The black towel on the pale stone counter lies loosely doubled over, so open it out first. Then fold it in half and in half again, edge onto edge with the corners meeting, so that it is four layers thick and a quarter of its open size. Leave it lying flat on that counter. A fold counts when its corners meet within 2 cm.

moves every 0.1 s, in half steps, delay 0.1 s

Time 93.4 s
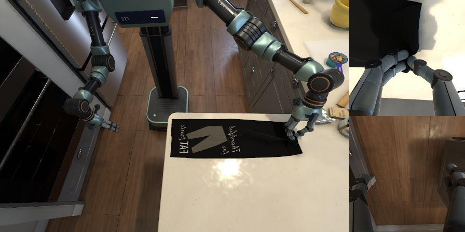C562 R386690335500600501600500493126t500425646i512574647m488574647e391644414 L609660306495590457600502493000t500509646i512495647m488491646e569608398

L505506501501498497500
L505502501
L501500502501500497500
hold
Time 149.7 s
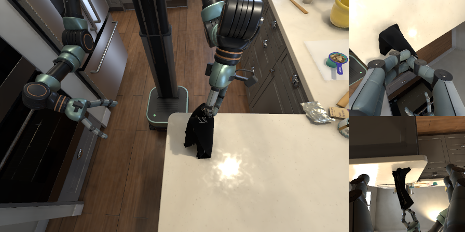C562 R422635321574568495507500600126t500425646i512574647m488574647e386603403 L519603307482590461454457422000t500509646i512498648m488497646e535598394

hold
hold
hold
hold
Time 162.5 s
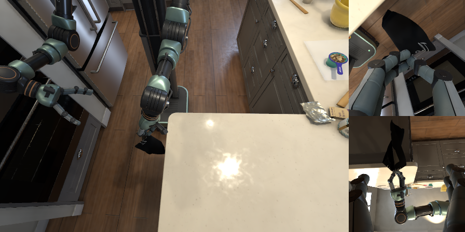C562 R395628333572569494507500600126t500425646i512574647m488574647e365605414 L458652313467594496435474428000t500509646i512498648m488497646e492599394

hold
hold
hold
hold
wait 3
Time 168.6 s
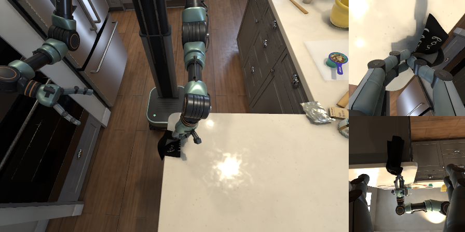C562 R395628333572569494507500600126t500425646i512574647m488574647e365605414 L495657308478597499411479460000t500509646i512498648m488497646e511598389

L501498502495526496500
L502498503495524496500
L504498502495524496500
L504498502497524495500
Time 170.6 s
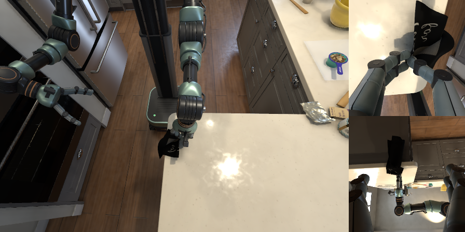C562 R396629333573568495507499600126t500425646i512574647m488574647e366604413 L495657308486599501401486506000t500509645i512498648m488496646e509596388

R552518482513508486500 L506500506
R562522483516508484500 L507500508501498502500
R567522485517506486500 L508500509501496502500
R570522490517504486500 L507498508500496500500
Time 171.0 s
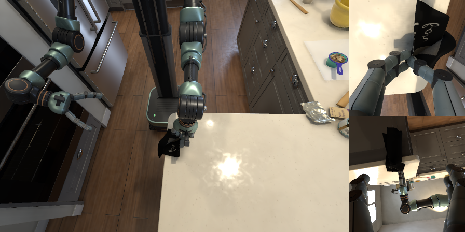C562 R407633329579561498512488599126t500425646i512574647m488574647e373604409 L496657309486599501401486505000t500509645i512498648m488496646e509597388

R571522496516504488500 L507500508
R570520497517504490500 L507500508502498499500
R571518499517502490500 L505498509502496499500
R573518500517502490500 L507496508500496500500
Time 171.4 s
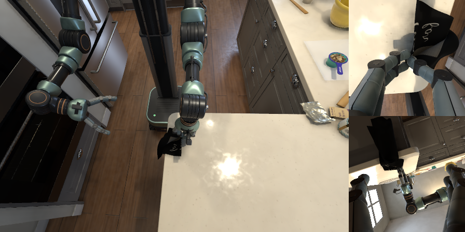C562 R422638327585553504512474596126t500425646i512574647m488574647e383603404 L497658310486599501401486502000t500509645i512498648m488496646e510598389

R573516502516500491500 L507498508500496500500
R573514507514500492500 L505500509
R573510511515498494500 L505500509500498500500
R573510518517498493500 L505498509500496500500
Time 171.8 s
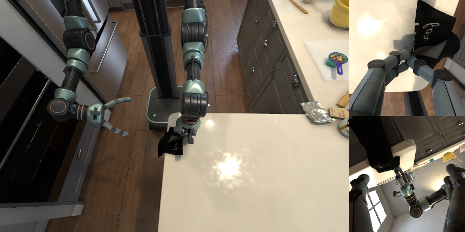C562 R439642327589545510510461591126t500425646i512574647m488574647e391601400 L499658311486599501401486499000t500509645i512498648m488496646e511600391

R574506520515498494500 L505498509500496500500
R570506522516496496500 L505500509500496500500
R570504522514496497500 L504498507
R567502524514496497500 L504498507500498500500
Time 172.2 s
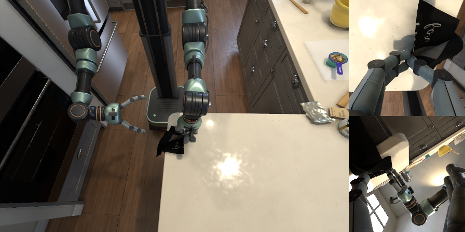C562 R455645330590539517505449586126t500425646i512574647m488574647e400597397 L500658312486599501401486496000t500509645i512498648m488496646e512601392

R568502530514494497500 L504498507500496500500
R563500533512494498500 L504500507
R558500536512496498500 L504498507500498500500
R543498531511496499500
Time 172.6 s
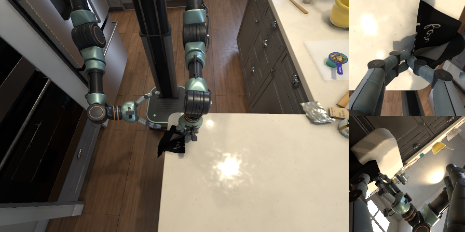C562 R470646336590534525501440580126t500425646i512574647m488574647e407594394 L501658313486599501401486494000t500509645i512498648m488496646e512602393

R529496523506496499500 L501498506502498499500
R512496514
R504496507
hold
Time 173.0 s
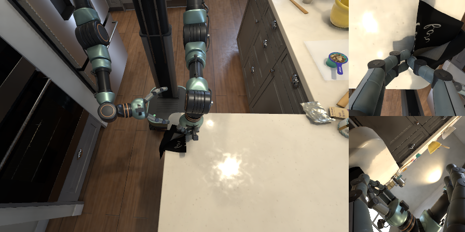C562 R478646340590532529498436577126t500425646i512574647m488574647e411593395 L501659314486599501401486493000t500509645i512498648m488496646e513602393

L499496503
hold
hold
R496496505
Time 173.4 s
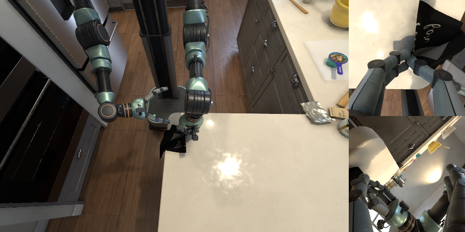C562 R478646340590532529498436577126t500425646i512574647m488574647e411593395 L501658314486599501401486493000t500509645i512498648m488496646e513602393

R494496506
hold
hold
R499496505
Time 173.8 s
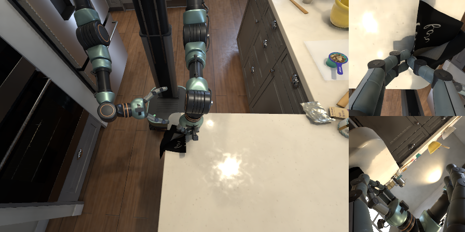C562 R477646340590532529498436577126t500425646i512574647m488574647e410594395 L501658314486599501401486493000t500509645i512498648m488496646e513602393

hold
R500496504500502500500
R503498501502504499500 L497498502
R506502499501506497500
R510504497501506497500 L497496502
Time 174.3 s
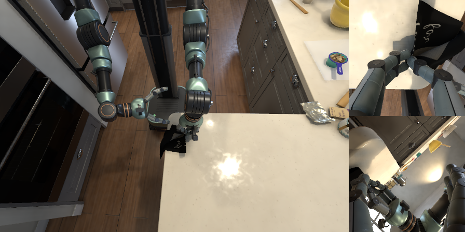C562 R478646340591531527499435576126t500425646i512574647m488574647e411594396 L501658314486599501401486493000t500509645i512498648m488496646e512602393

R514506497501508497500 L495496503
R515504494500508496500
R512504498498508497500 L496498505
R506502499499506498500
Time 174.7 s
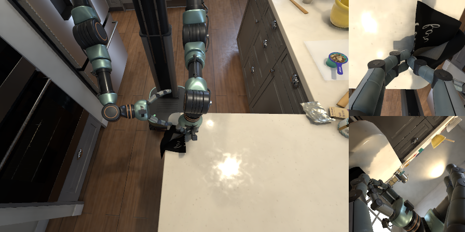C562 R481648338593529522502435576126t500425646i512574647m488574647e411590392 L501658314486599501401486493000t500509645i512498648m488496646e512602393

R502502503500504500500 L496498505
hold
hold
hold
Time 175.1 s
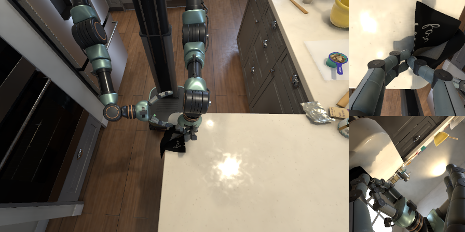C562 R482649337594529520503436576126t500425646i512574647m488574647e411589391 L500658314486599501401486493000t500509645i512498648m488496646e512602394

R500496507
hold
hold
hold
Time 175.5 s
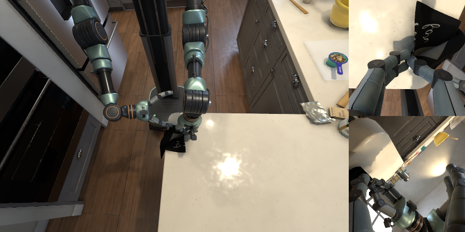C562 R482649337594529520504436576126t500425646i512574647m488574647e411589392 L500658314486599501401486493000t500509645i512498648m488496646e512602394

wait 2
R499496505
R499500505500502500500e498484488
R500502504500504500500
R499504503500504500500
R499504505499504498500
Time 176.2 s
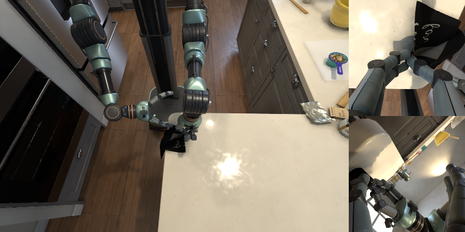C562 R482650337594529519505435576126t500425646i512574647m488574647e411588391 L500658314486599501401486493000t500509645i512498648m488496646e512602394

R499504505499504498500
R500504507502504499500
R500504507502504499500
R499504505500504500500
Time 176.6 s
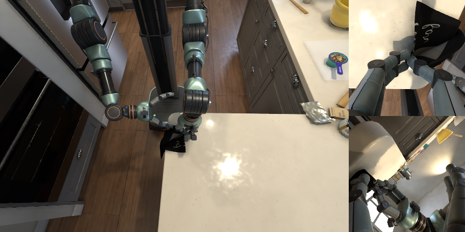C562 R483651337595528516506435576126t500425646i512574647m488574647e411588391 L500658314486599501401486493000t500509645i512498648m488496646e512602394

R500504504500504500500
R500502504499504498500
R500504507499504498500e501518513
R499504505500504500500e501522518
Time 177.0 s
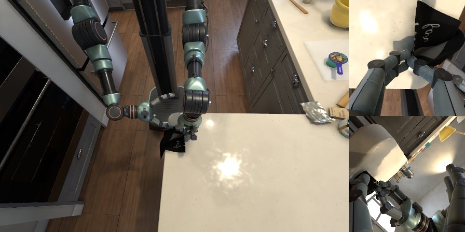C562 R483653337595527513508435576126t500425646i512574647m488574647e411589392 L500658314486599501401486493000t500509645i512498648m488496646e512602394

R499494505500500500500e498496497
Rt500497499e500496496
Rt500497499
hold
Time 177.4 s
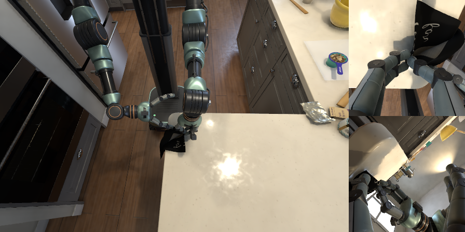C562 R483653337596527512509436576126t500426646i512574647m488574647e411591393 L500658314486599501401486493000t500509645i512498648m488496646e512602393

hold
hold
hold
hold
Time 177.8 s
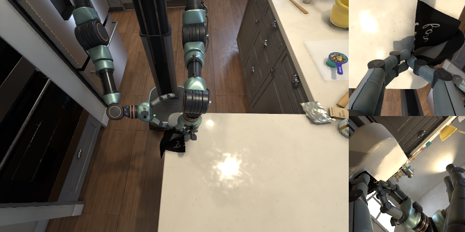C562 R483653337596527512509436576126t500425646i512574647m488574647e411592394 L500658314486599501401486493000t500509645i512498648m488496646e512602394

hold
Rt500499499
hold
hold
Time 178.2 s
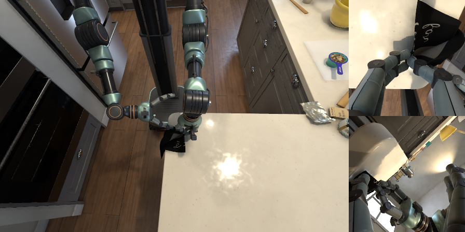C562 R483653337596527512509436576126t500425646i512574647m488574647e411592394 L500658314486599501401486493000t500509645i512498648m488496646e512602393

hold
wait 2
L497498499
L494498497500498500500
L490498494498496501500
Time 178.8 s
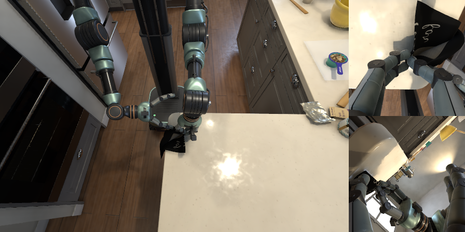C562 R483653337596527512509436576126t500425645i512574647m488574647e411592394 L500659314486599501401486493000t500509645i512498648m488496646e512602393

L488500491498494501500
L487500489499494498500
L489498488497494499500
L488498491498492501500
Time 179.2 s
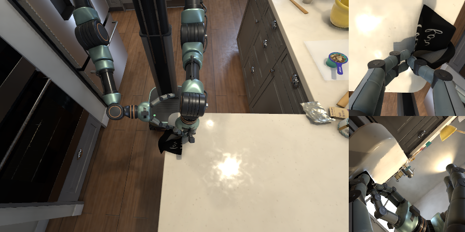C562 R483653337596527512509436576126t500425645i512574647m488574647e411592394 L497659311486599500402486489000t500509645i512498648m488496646e510600391

L486498492498492501500
L486498492497494499500
Rt500498500 L487500494497494499500
L485500495500494500500
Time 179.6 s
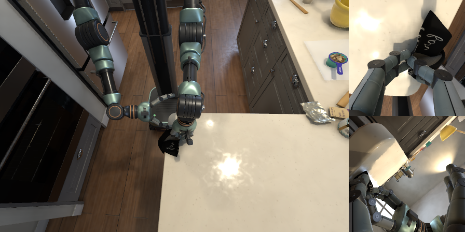C562 R483653337596527512509436576126t500425645i512574647m488574647e411592394 L495659309486599498402486484000t500509645i512498648m488496646e508599390

L485498495500494500500
L485498495498494501500
L484498496498492501500
L482500497500492500500
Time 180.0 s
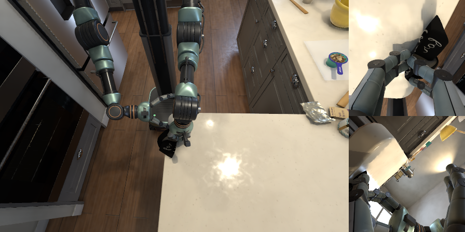C562 R483653337596527512509436576126t500425646i512574647m488574647e411592394 L491659307486599497403485479000t500509645i512498648m488496646e507597389

L482500497500494500500
Rt500499499 L485498497500494500500
L485498497500494500500
L487498498
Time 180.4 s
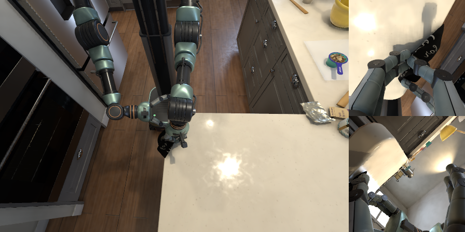C562 R483653337596527512509436576126t500425646i512574647m488574647e411592394 L488660306486599496404485474000t500509645i512498648m488496646e504596388

L491498500500498500500
hold
hold
hold
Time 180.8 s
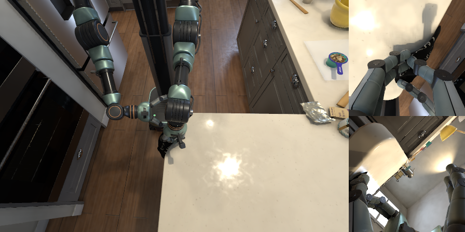C562 R483653337596527512509436576126t500425645i512574647m488574647e411592394 L486660305486599496405485473000t500509645i512498648m488497646e503595387

L499498503
hold
hold
hold
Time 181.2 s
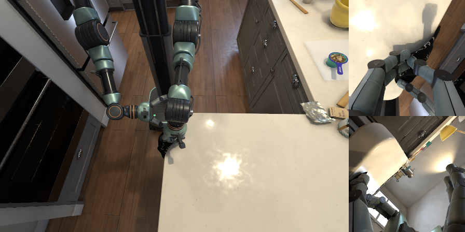C562 R483653337596527512509436576126t500425645i512574647m488574647e411592394 L486660305486599496405485473000t500509645i512498648m488497646e503595387

hold
hold
hold
hold
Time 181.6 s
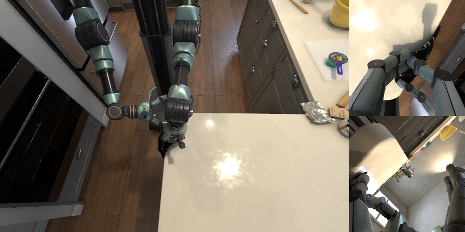C562 R483653337596527512509436576126t500425645i512574647m488574647e411592394 L486660305486599496405485473000t500509645i512498648m488497646e503595387

hold
hold
hold
hold
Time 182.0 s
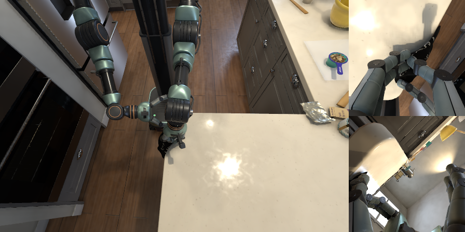C562 R483653337596527512509436576126t500425645i512574647m488574647e411592394 L486660305486599496405485473000t500509645i512498648m488497646e503595387

hold
hold
hold
hold
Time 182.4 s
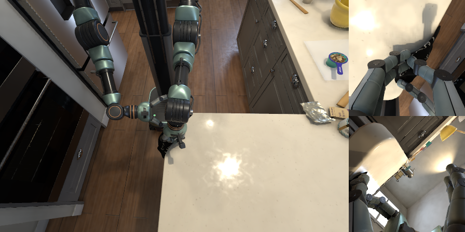C562 R483653337596527512509436576126t500425645i512574647m488574647e411592394 L486660305486599496405485473000t500509645i512498648m488497646e503595387

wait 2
L505498504500496500500
L512498505500494500500
L517496506501492502500
L521496509501490502500
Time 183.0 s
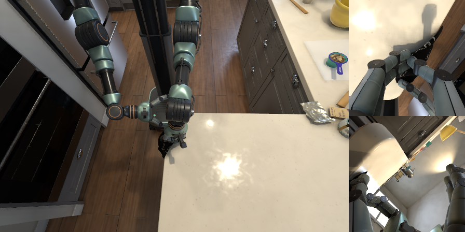C562 R483653337596527512509436576126t500425645i512574647m488574647e411592394 L487660305486599496406486470000t500509645i512498648m488497646e504596387

L522496510500488500500
L521496513500488500500
L521496516501488502500
L522496515503486501500
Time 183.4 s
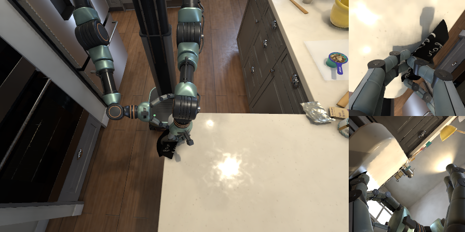C562 R483653337596527512509436576126t500425645i512574647m488574647e411592394 L492660307486599495409485462000t500509645i512498648m488497646e507599390

L521496516503486501500
L519496517503488501500
L516496521502488499500
L514496520502488499500
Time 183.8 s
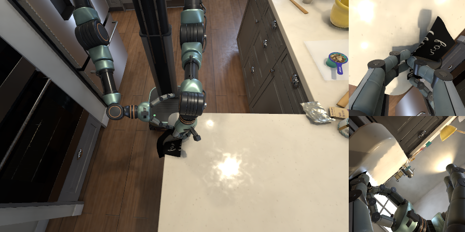C562 R483653337596527512509436576126t500425645i512574647m488574647e411592394 L497659310485599496413485453000t500509645i512498648m488497646e510601393

L510496517501492502500
L509496511501494502500
L504498507
L500498504
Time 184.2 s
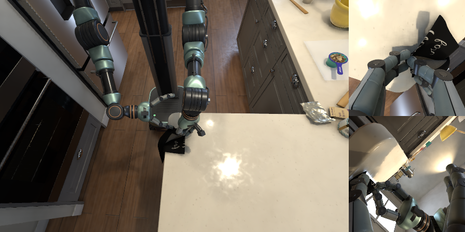C562 R483653337596527512509436576126t500425645i512574647m488574647e411592394 L499659313485599495416485448000t500509645i512498648m488497646e512604396

hold
hold
hold
hold
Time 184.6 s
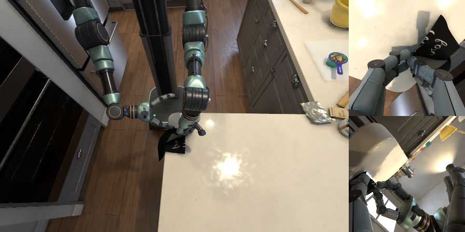C562 R483653337596527512509436576126t500425645i512574647m488574647e411592394 L499659314485599496417485447000t500509645i512498648m488497646e512604396

hold
hold
hold
hold
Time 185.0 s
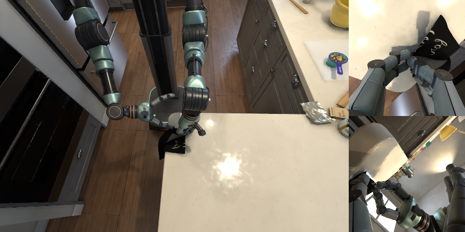C562 R483653337596527512509436576126t500425645i512574647m488574647e411592394 L499659314485599496417485447000t500509645i512498648m488497646e512604396

R494486510501496502500
R490476515502490503500
R484466516500486504500
R476462514500482504500t500501500
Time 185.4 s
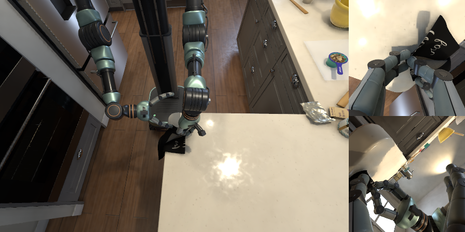C562 R482651338595528516507435576126t500424645i512574647m488574647e411596397 L499659314485599496417485447000t500509645i512498648m488497646e512604396

R468468512499482505500 L503498501
R463476503496484505500 L505500501499498498500
R455484494493492504500 L508498502
R444488483490502503500 L511498503
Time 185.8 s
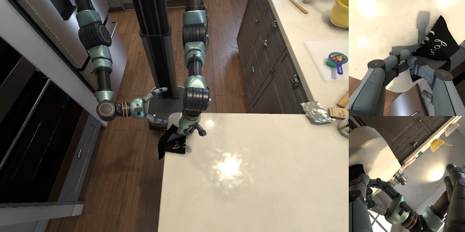C562 R476645339591533526500437577126t500425645i512574647m488574647e410596397 L500659313486599495417485446000t500509645i512498648m488497646e512604396

R436494477488506502500 L514498501
R434494469488506502500 L515498503500498500500
R429496469488506502500 L517498502
R432496474488506502500 L515498503500498500500
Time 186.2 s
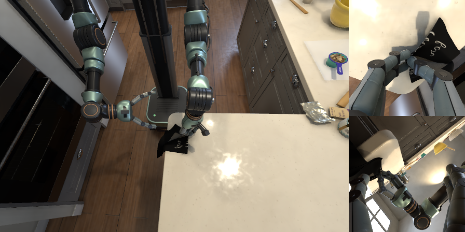C562 R462644333590537521504443582126t500425645i512574647m488574647e403597397 L503659313486599495417486446000t500509645i512498648m488497646e514604396

R434494480489504504500 L514498501
R432492486487504505500 L515498503
R431488489485504506500 L517498502498498501500
R432486490485504506500 L515496503
